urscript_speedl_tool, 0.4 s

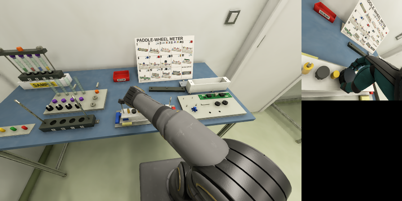R -23 465 373, 0 100 -1, 41 1 91, 40, tips 14 13 104, 20 65 105, 5 66 105. Base. Head -7 47. Camera 530, 0 73 68, 100 0 0

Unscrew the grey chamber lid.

speedl(in_tool([0.001, 0.000, -0.002, 0.01, 0.00, -1.87]), a=5)
rq_move(176)
set_thumb([-0.001, 0.003, -0.001])
set_index([0.000, 0.000, 0.000])
set_middle([0.000, -0.003, -0.002])
set_base([0.000, 0.000, 0.000])
set_head([0.00, 0.00])
